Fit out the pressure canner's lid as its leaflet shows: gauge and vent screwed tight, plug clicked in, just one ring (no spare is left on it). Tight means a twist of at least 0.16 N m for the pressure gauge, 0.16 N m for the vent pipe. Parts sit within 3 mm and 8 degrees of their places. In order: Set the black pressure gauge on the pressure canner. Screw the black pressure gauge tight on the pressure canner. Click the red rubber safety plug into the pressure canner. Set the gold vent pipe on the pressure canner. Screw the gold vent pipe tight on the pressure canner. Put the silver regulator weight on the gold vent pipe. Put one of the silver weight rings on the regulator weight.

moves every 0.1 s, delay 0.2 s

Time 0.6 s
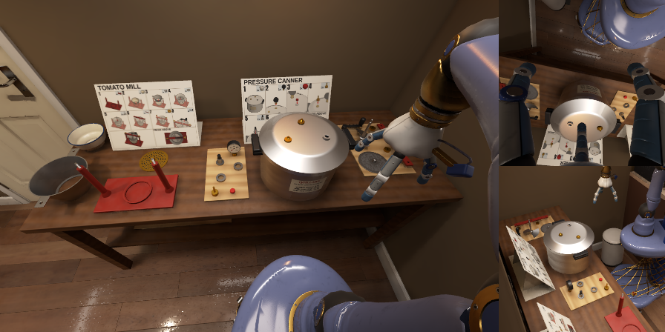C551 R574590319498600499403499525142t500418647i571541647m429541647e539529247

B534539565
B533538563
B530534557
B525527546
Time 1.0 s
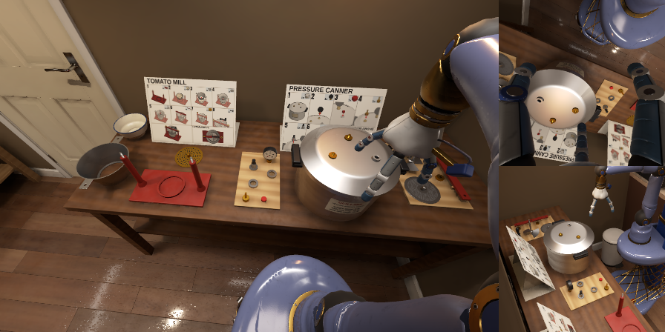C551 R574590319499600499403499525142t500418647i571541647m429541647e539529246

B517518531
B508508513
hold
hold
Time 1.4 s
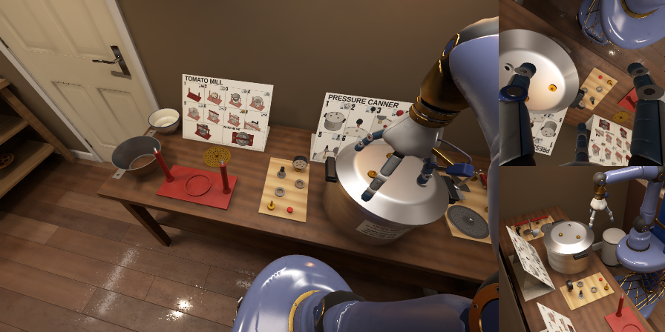C551 R574590319499600499403499525142t500418647i571541647m429541647e540529246

hold
hold
hold
R500500502500502500500t500503500i498499500m502499500
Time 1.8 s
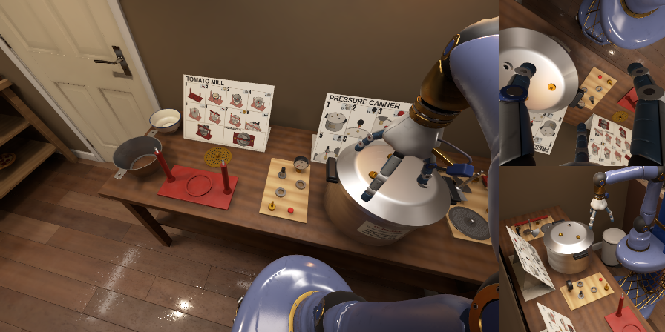C551 R574590319499600499403499525142t500418647i571541647m429541647e539529247

R499500504500504500500t500508500i493496500m507496500
R497500508500508500500t500512500i490494500m510494500
R494500511500511500500t500510500i491495500m509495500
R492500515500513500500t500508500i491495500m509495500
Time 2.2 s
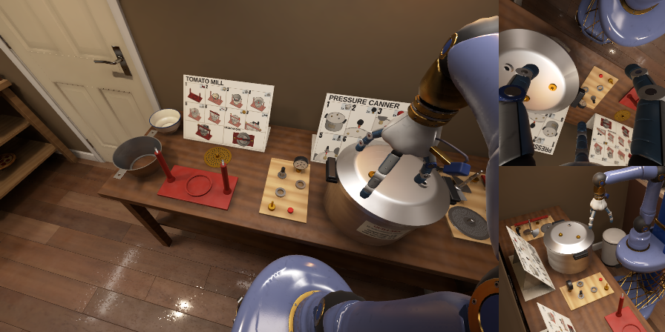C551 R573590321499600499405499531131t500427647i564537647m436537647e540529248

R491501518500515500500t500506500i491495500m509495500
R490501523500515500500t500505500i491495500m509495500
R489502527500515500500t500505500i491495500m509495500
R487502531501516500500t500507500i491495500m509495500
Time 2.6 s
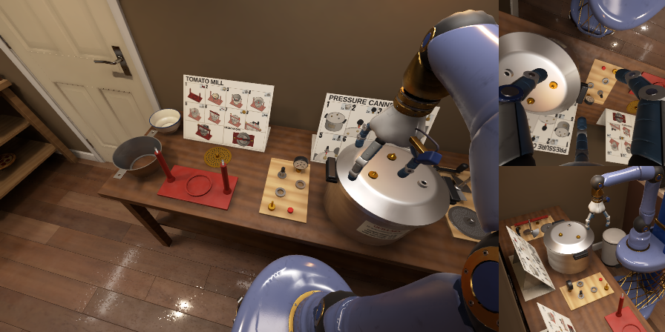C551 R569590329499600499414499551108t500436647i552530647m447530647e542529254

R485502533501515500500t500508500i491494500m509494500
R486502534501515501500t500508500i492495500m508495500
R487504535501515501500t500508500i496498500m504498500
R488506535500515500500t500508500i497498500m503498500
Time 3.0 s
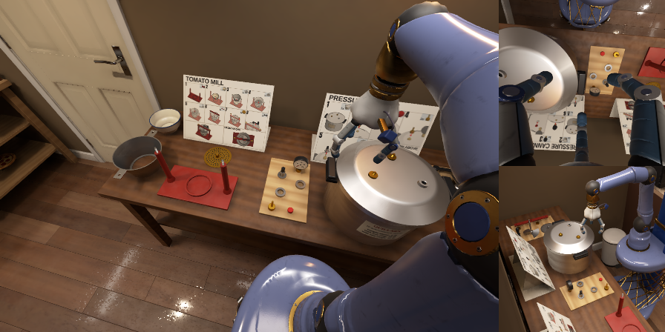C551 R562591343498600499428499570085t500445647i542524647m458524647e546530265

R488508536500515500500t500503500i499500500m501500500
R489510537501515500500t500503499i490494498m510494498
R490511535501515500500i499500500m501500500
R490512534501515500500t500505499i496498499m504498499
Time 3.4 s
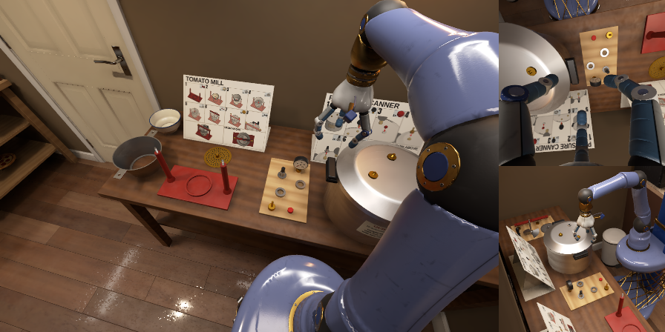C551 R557595359498600499446500584074t500452647i538522647m462522647e550534280

R490514534501516500500t500502500i504502500m496502500
R492518532501516500500
R494522530501515500500
R496524528501515500500
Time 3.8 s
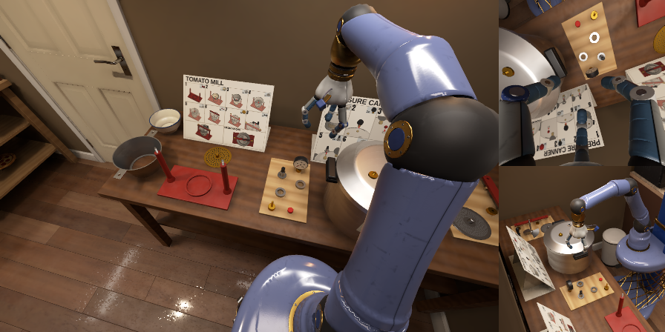C551 R552601374499600499468500595072t500455646i538522646m462522646e550540294

R498526525501515500500
R500529521501515500500
R501530517501515500500
R500532514501515500500
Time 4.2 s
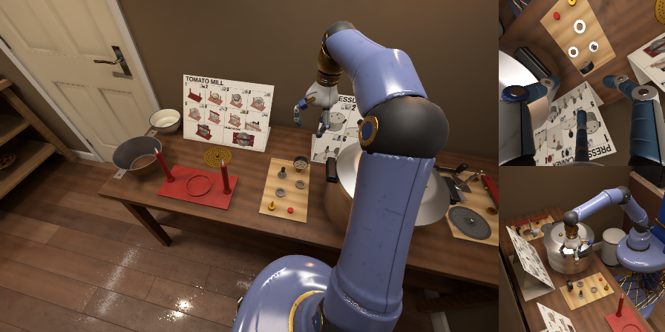C551 R551613385499600500491500600074t500455646i539522646m461522646e550548305

R500534511501515500500
R501533508501515500500
R501530505501514500500
R500526503501510500500
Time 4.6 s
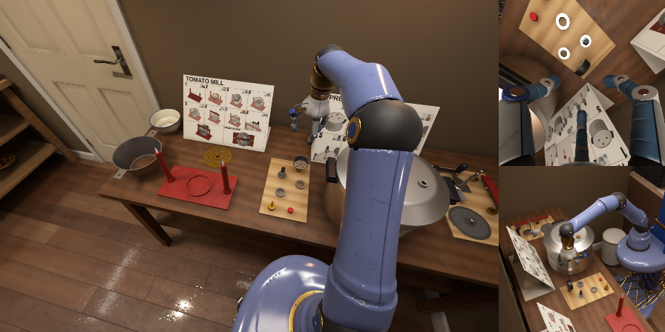C551 R551627391499600501514500599074t500455646i539522646m461522646e550553311

R501522502501507500500
R501517501500504500500
R501513501
R500510500
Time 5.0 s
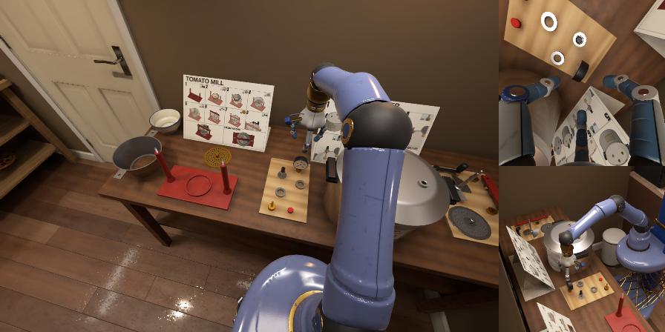C551 R551637392499600501526499597074t500455646i539522646m461522646e549555314

R500506499
hold
hold
hold
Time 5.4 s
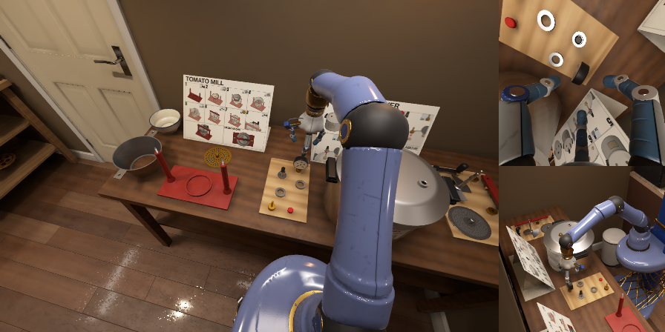C551 R551640392499600501526499597074t500455646i539522646m461522646e549556314

hold
hold
R499499501
hold
R500500500
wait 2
R500503500t500502500i498499500m502499500
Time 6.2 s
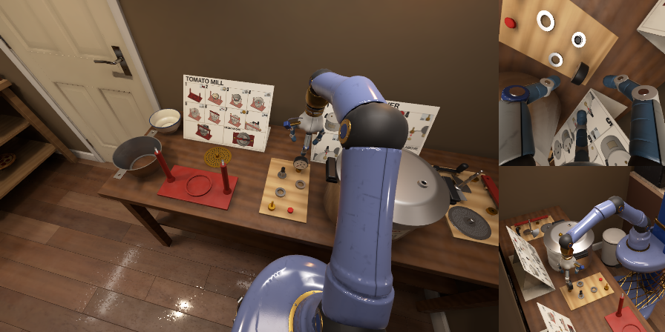C551 R551640392499600501525499597074t500455646i539522646m461522646e549556314

R501506501t500505500i496498500m504498500
R503511501
R504516501t500505500i496498500m504498500
R504519501t500504500i496498500m504498500
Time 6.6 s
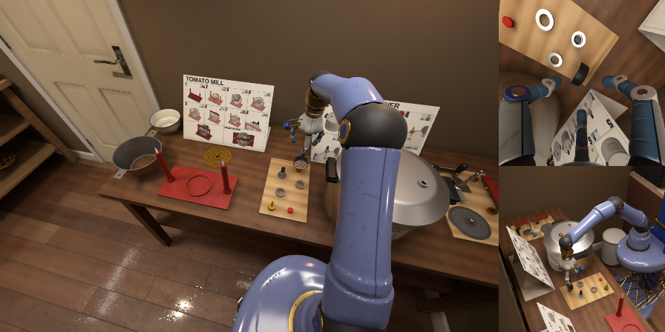C551 R552643392499600501525500597067t500459646i536521646m464521646e550557315

R503521500501501499500t500504500i496498500m504498500
R502522500t500505499i493496499m507496499
R501521500500500500500t500501500i499499500m501499500
R501523500t500504499i495497499m505497499
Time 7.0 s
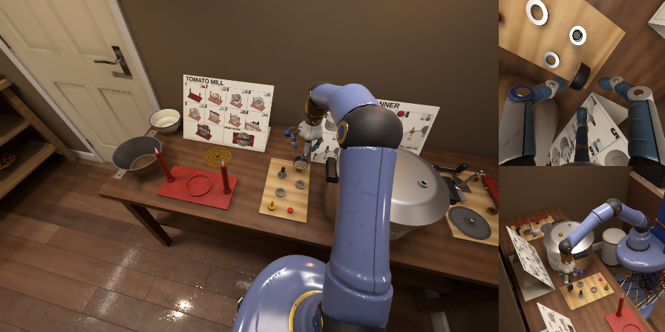C551 R553652393500600502526499596056t500464646i531518646m469518646e550559317

R501523499t500499501i502501501m498501501
R500521499
R500518499
R499513500
